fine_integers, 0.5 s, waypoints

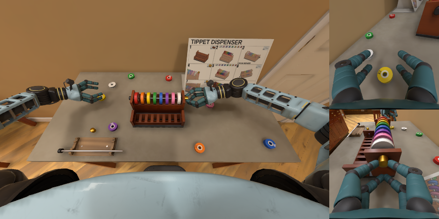R 464 -124 85, 1 91 -42, 100 -1 -1, 15, tips 19 -17 130, 19 14 130, -19 4 130, -19 -5 130. L 536 378 71, 51 -74 -44, -86 -49 -18, 57, tips 19 37 131, 19 -36 131, -19 -36 131, -19 37 131. Base. Head 0 58. Camera 122 2 542, 53 0 -85, 0 -100 0
46387,-12379,8478,-15346,-15060,-9751,1475,1853,-1685,12959,1857,1410,12978,-1857,437,13025,-1857,-487,12998,53604,37844,7069,19841,-13041,13717,5689,1862,3665,13087,1857,-3644,13079,-1857,-3643,13082,-1857,3697,13095,0,0,0,13,10138

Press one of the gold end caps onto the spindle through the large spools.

46398,-12495,8494,-15338,-15035,-9768,35,1855,742,11808,1857,-2390,10378,-1857,-3265,9952,-1857,3173,10033,53955,38643,3488,19952,-10414,13465,5725,1862,3672,13090,1857,-3677,13081,-1857,-3679,13084,-1857,3756,13096,0,3,-2,15,10136
